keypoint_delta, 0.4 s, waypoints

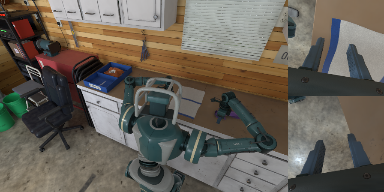R 487 836 740, 0 100 1, 61 0 79, 40. L 164 884 1011, 2 100 -1, 47 0 89, 40. Base. Camera 984, -3 63 78, 100 5 0

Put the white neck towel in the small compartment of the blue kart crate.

R407549622506501494494501502 L499512503500500500500499500 B500500500
